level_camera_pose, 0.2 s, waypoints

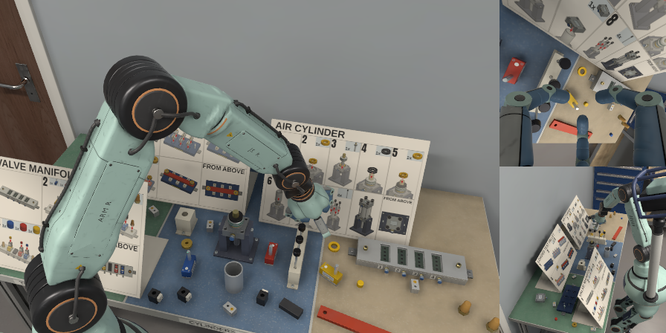R 170 822 716, 37 90 22, 91 -31 -26, 42, tips 0 -29 133, 25 14 133, -25 14 133. Base. Camera 979, 0 67 74, 100 0 0
R542705429537590522591469474042t500500500i500500500m500500500 B500500500

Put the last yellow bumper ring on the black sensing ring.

R542706429539589522592466479042
